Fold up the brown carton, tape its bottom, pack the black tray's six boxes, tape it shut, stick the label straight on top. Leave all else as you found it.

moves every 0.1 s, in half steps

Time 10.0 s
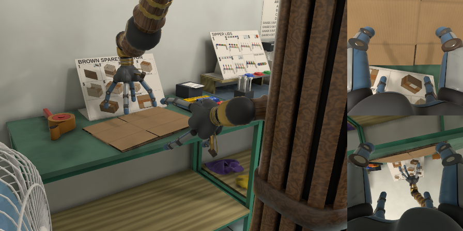C519 R510594500450542576433425498195t500390679i610500679m500609679r390500679e646543457 L450603579505600495499495400195t500610679i610500679m500390679r390500679e477515484

R516530487492506509500 L501526496
R527552477486510515500 L502542497
R536572471480514523500 L503550495
R541582467478518526500 L504542493502498501500
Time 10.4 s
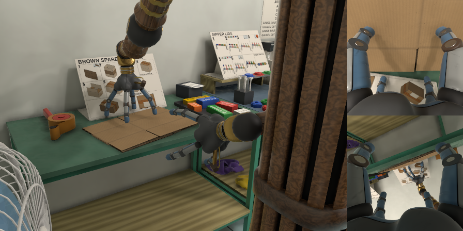C519 R515606496451544575443419511195t500390679i610500679m500609679r390500679e648543455 L451611579505600494499494400195t500610679i610500679m500390679r390500679e477513487

R543586464476518525500e501502513 L507526493
R543586464476518525500e498506525 L515512484502502501500
R542584468477516524500e496504517 L521504475502504501500
R540582479480514520500 L527502465500506500500
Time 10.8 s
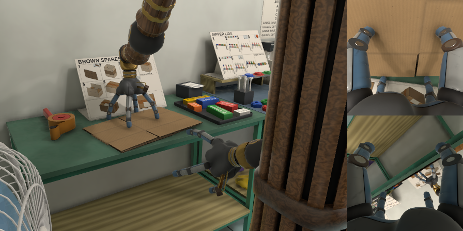C519 R526627488452548574465413534195t500390679i610500679m500609679r390500679e648543459 L454615575504600495498495400195t500610679i610500679m500389679r390500679e479518482

R535578490483512515500 L532500459500508500500
R531570508489508510500 L534500455500508500500
R526560522 L536500456498506499500
R519546522 L536500456498506499500
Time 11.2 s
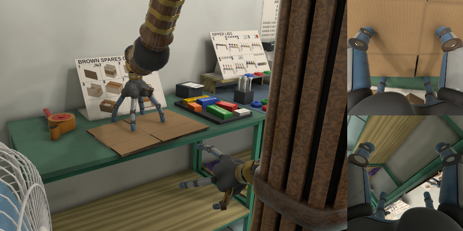C519 R532641490452549573473413541195t500390679i610500679m500609679r390500679e645544460 L460615567504600496493496400195t500610679i610500679m500389679r390500679e483529470

R512528515 L536502456498508499500m501502501
R506512506498500499500 L537502455498508499500
L535500454498508499500
R501500498 L534502455498508499500
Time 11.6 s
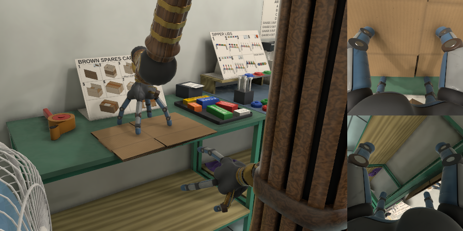C519 R533645492452550573473413541195t500390679i610500679m500609679r390500679e645545461 L469615557504600496486496401195t500610679i610500679m500390679r389500679e488536459

L532502461498508499500r501501501
L525502469r502501501
L517502478497502498500
L510502488497502498500
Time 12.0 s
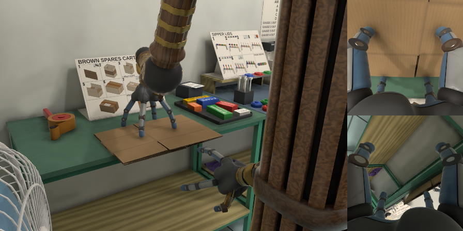C519 R533645492452550573473413542195t500390679i610500679m500609679r390500679e645545461 L474615551504600496483496402195t500610679i610500679m500390679r389500679e492540453

Lr503501501
Lm501502500
hold
L502500497498500499500
R499500502 L501502496502500501500m501502501r504501501
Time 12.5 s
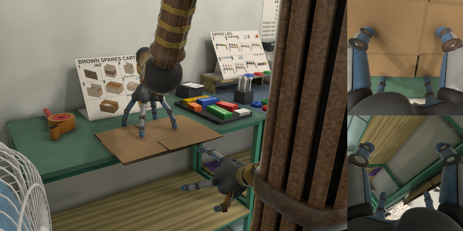C519 R533645492452550572473413542195t500390679i610500679m500609679r390500679e645545461 L474615551503600496483496402195t500610679i610500679m500391678r389500679e492540452

R497500505 L496502495505502503500
R493500507500502500500 L494502494508502505500
R492502509 L493504493512502508500
R491502513 L494504494512502508500m499500500r499500500
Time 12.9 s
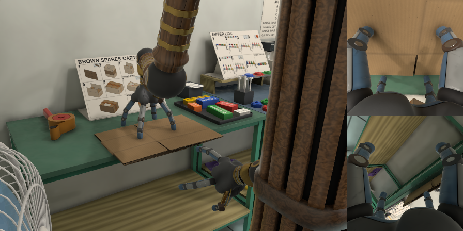C519 R531645494453550573473413542195t500390679i610500679m500609679r390500679e643545462 L472615551499600503481502402195t500611679i612499678m501392679r393501679e494542448

R490502515498502499500 L496506495509502508500m499499500
R489500517 Li497502501r498499499
R489498517500500500500 Li495502502
R492494512 Lt500498501
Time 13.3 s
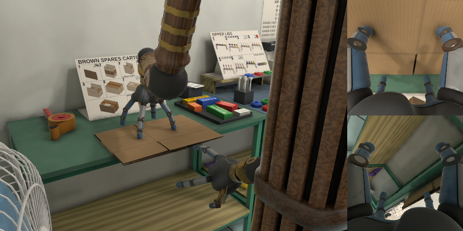C519 R529646498454550573473414542195t500390679i610500679m500609679r390500679e642545462 L472615551498600504481503402195t500611678i613499677m500390679r391500679e495543446

R497488505 L498508496i494502503r499500500
R499482502 Li493502503
R496476502 Li492503503
R495478508 Li491503504
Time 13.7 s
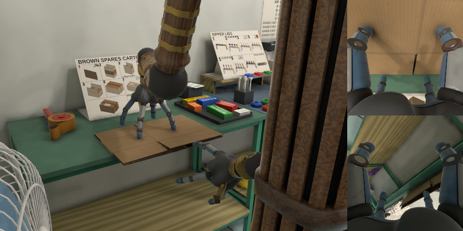C519 R529642499453550573473414542195t500390679i610500679m500606680r390500679e644545461 L472615551498600504481503402195t500611679i613499678m500390679r390500679e495543446

R491480513m500504499 Lt500497501i490504504
R490486515m500506498 L499510497505502503500
R490490512m500508497 Li490505503
R493494507m500509496
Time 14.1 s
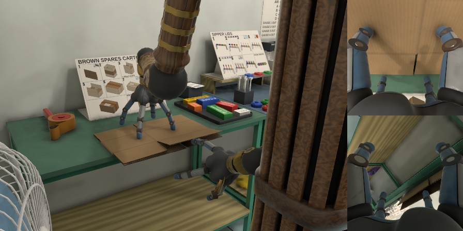C519 R527639501453550573473413542194t500390679i610500679m500604681r390500679e644545461 L472615551498600504481503402195t500611678i612499678m500390679r390500679e495543446

Rm500510496 Lt500496501i490505503
Rm501512496 Li490505503
Rm501512495 Li489505503
R499496502m501512495 Lt500495502i489505504
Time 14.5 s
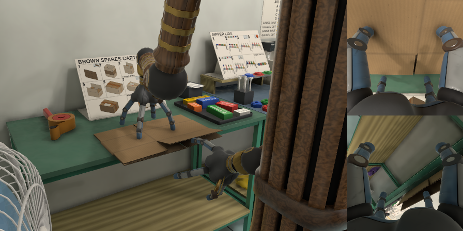C519 R527639501453550573473413542195t500390679i610500679m500607680r390500679e644545461 L472615551498600504481504402195t500611678i611499678m500390679r390500679e495543446

Rm501512495 Li489505504
R497496501 Li489505504
R490488501m500512495
R483478501m500512495
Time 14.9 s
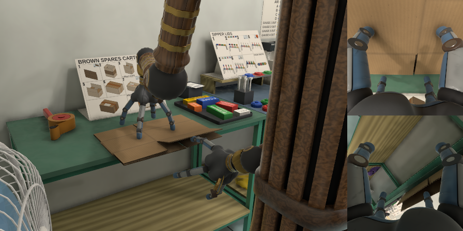C519 R526638501454550573473414543195t500390679i610500679m499609679r390500679e644545461 L472615551498600504481503402195t500611678i611500678m500390679r390500679e495543446

R471468500 Lt500494502i489505504
R460462500
R451462502m503511495 Li489504504
R447464504 Lt500495502i489503504
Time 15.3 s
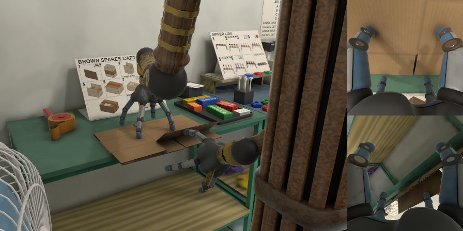C519 R518631502454551573473414543195t500390679i610500679m498610679r390500679e642545461 L472615551498600504481503402195t500610679i610501679m500390679r390500679e495543446

R445466507m504511495
R447472511
R460482510m504509496 Li489502503
R479492503
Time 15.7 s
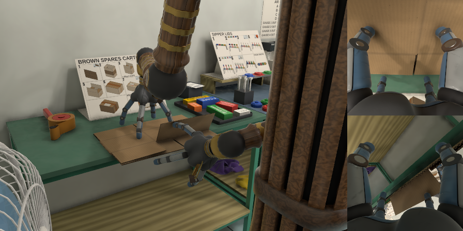C519 R509627503454550573474413542195t500390679i610500679m499613677r390500679e635547463 L472615551498600504481503402195t500610679i610501679m500390679r390500679e495543446

R508506484m504506498
R535518465m504505498
R551528452m502503499 Li489502504
R557536449m500502499
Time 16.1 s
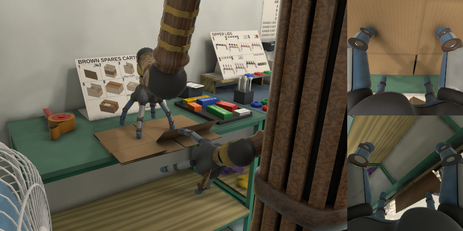C519 R517631495454550573473413542195t500390679i610500679m503616676r390500679e638546462 L472615551498600504480503402195t500609679i610501679m500390679r390500679e495543446

R562540459m499500500
R564538472m498495502 Li489501504
R555530486m497494502
R539518495m498494502
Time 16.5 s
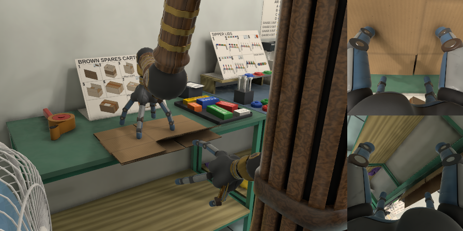C519 R529639490453550573473413542195t500390679i610500679m501612678r390500679e644544460 L472615551498600504480503402195t500609679i610501679m500390679r390500679e495543446

R520510499
R506502499 Lt500496501
Li490501503
hold
R502500501 L499508497t500495501i492500501m500503500r504500500
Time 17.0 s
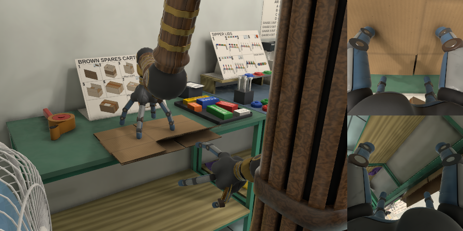C519 R531639490454550573473414542195t500390679i610500679m501610678r390500679e646544460 L472615550499600504480503402195t500609679i609500679m500391679r390500679e495543446

R510504507502500497500 L501500498t500491500i490500500m500509500r509500500
R523508513504500493500 L502488497t500488500i488500500m500511500r512500500
R541512525507502490500 L506470487507500507500t500489500i488500500m500510499r511500500
R559518534510502485500 L515456474510504507500t500493500i489500500m500510500r511500500
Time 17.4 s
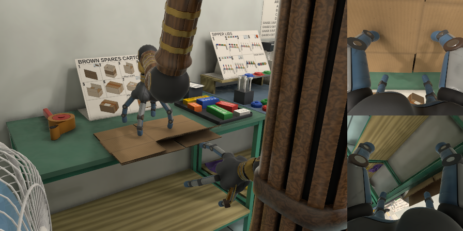C519 R538642495457550575468414539195t500390679i610500679m501610678r390500679e648543460 L472611549496600507480506402174t500597679i596500679m500403679r403500679e497544443

R571522542512500482500 L527450458513508509500t500495500i489500500m500511500r511500500
R578526546512500482500 L538452441517510511500t500495500i488500500m500511500r511500500
R576526548512502482500 L546458430520512510500t500494500i488500500m500511500r512500500
R569524548512502482500 L549464425521512511500t500493500i488500500m500511500r512500500
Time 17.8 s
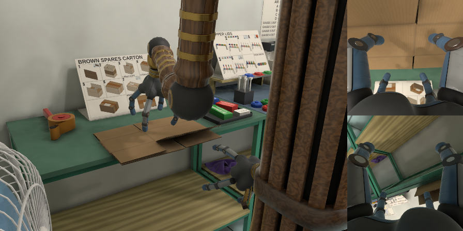C519 R555647506465549580455416531195t500390679i610500679m501610678r390500679e654541460 L481600536490597521471518406154t500590679i582500679m500416679r417500679e510549425

R549520549510502485500 L546470425523512513500t500492500i488500500m500511500r512500500
R529516550508502488500 L544476426525512514500t500492500i488500500m500511500r512500500e575494375
R509510549505502492500 L538484427525510514500t500491500i488500500m500511500r512500500e554484366
R489504546 L531492427527510513500t500491500i488500500m500512500r512500500e552474362
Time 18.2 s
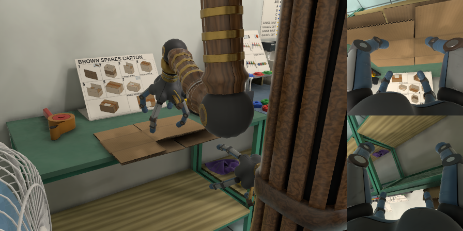C519 R560650517469547582449418527195t500390679i610500679m501610678r390500679e654542461 L490595521484590540461531414131t500579679i568500679m500429679r431500679e526548397

R478502545503500499500 L527500429528508511500t500491500i488500500m500512500r512500500
R478502541503500502500 L526504431530508512500t500491500i488500500m500512500r512500500
R477504535504498505500 L525508433531508511500t500489500i488500500m500512500r512500500
R478506531506498509500 L525510433533508512500t500488500i488500500m500512500r512500500
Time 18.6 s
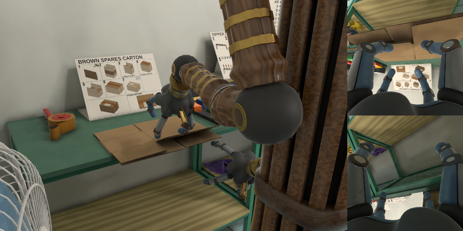C519 R555651525467545583450417525195t500390679i610500679m501610678r390500679e649544464 L494596508481579558453544423108t500569679i556500679m500441679r443500679e538538368

R478508526508496513500 L525512433535508513500t500488500i488500500m500513500r512500500
R481510526511496517500 L525514433537510512500t500488500i488500500m500513500r512500500
R481510521512494518500 L526522438537508512500t500487500i487500500m500513500r513500500
R481512518514494519500 L523532453537506512500t500487500i487500500m500513500r513500500
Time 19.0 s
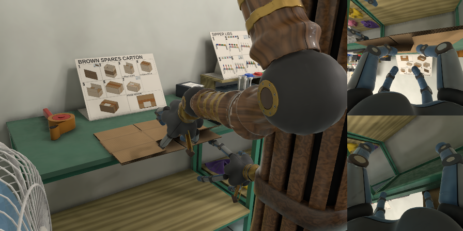C519 R550653531459531586462409515195t500390679i610500679m501610678r390500679e641547470 L500599494478557579443559442074t500551679i540500679m500458679r459500679e540524345

R481514518514494519500 L524540468537506512500t500487500i487500500m500513500r513500500
R481512518514494519500 L523554484540504512500t500487500i494500500m500513500r511500500
R484512518512494518500 L522566500541502510500t500487499i494500499m500507499r506500499
R486510515509496515500 L520568510541502510500t500487499i496500499m500505499r504500499
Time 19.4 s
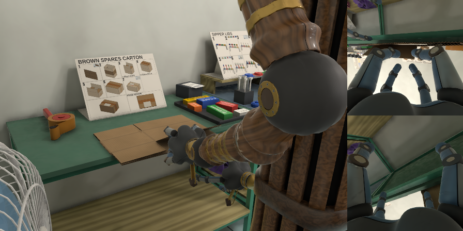C519 R546655535451515586475403503195t500390679i610500679m501610678r390500679e625550475 L505610492477528593436568463045t500535679i531500679m500470679r471500679e541524346

R489508510507498512500 L517566514538502508500t500494497i488500495m500511495r511500495
R493504507506498506500 L516560513533502507500t500499500i498500500m500502500r501500500
L512544510524502506500t500499500
R500500500 L507526507515502503500t500492498i492500496m500508496r508500496
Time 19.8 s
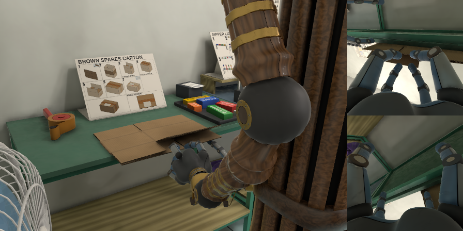C519 R544656537449511586479402500195t500390679i610500679m501610678r390500679e614550477 L508621495477505597432571480037t500531678i527500678m500474678r473500678e538535362

L503512502506502502500t500500501i502500501m500498501r498500501
Lt500501500i500499500m500499500r500500501
L500500500500500500500t500496498i494500497m500506497r506500497
Lt500499501i503500502m500496502r497500502
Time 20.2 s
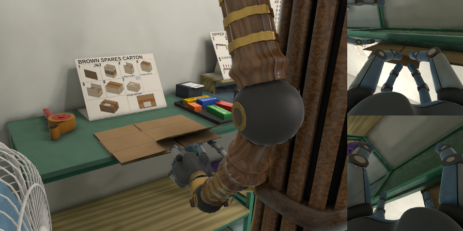C519 R544656536449511586479402500195t500390679i610500679m501610678r390500679e614550477 L508622495477503597432571482029t500527677i522500676m500478676r478500676e537537365

R500500500 Lt500498500i497500499m500503499r503500499
Lt500496498i493500497m500507497r507500497
Lt500501501i504500502m500496502r496500502
hold
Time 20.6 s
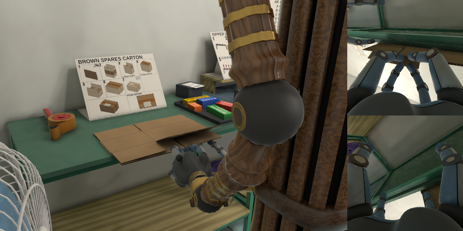C519 R544656536449511586479402500195t500390679i610500679m501610678r390500679e614550477 L508622495477503597432571482027t500525677i521500676m500479676r479500676e537537365

L502500501i509500504m500491504
hold
Lr498500500
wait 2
L498500503
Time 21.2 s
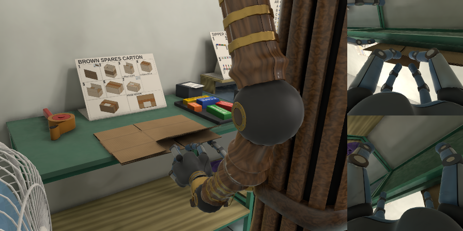C519 R544656536449511586479402500195t500390679i610500679m501610678r390500679e614550477 L509622495477503597432571482036t500528679i528500679m500473679r472500679e537537365

L497500512500498500500
L493500522
L489500528500496500500
L486500532
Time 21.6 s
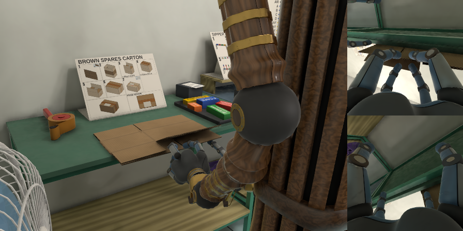C519 R544656536449511586479402500195t500390679i610500679m501610678r390500679e614550477 L506622500475503597432571480036t500528679i528500679m500473679r472500679e537538368

L485500531
L484500528
L482500527
L485498523
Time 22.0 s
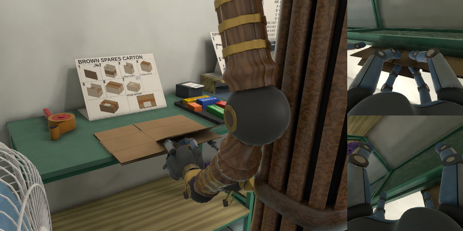C519 R544656536449511586479402500195t500390679i610500679m501610678r390500679e614550477 L502622507475503597432571480036t500528679i528500679m500473679r472500679e535541373

L492498516
L496500509
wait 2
Li499500500m500501500
Lt500494500i493500500m500507500r506500500
